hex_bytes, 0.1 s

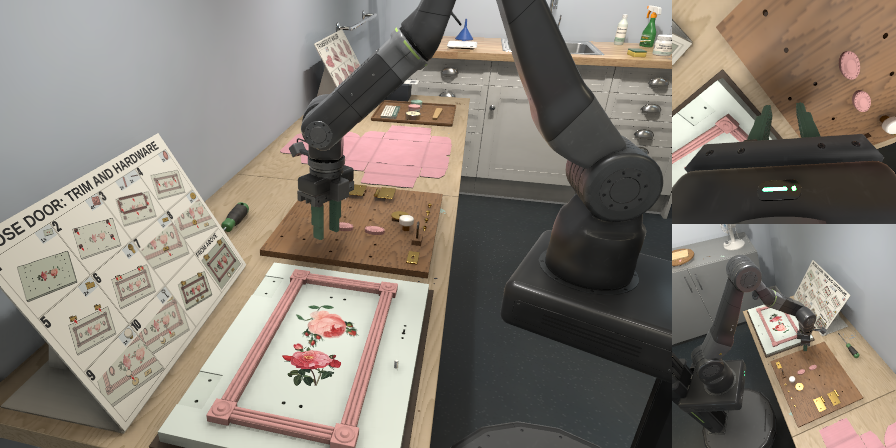R -18 489 921, 0 100 -1, 67 1 74, 35. Base. Camera 545, 0 46 89, 100 0 0

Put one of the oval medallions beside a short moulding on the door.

8518E98057FD804718AED800800800
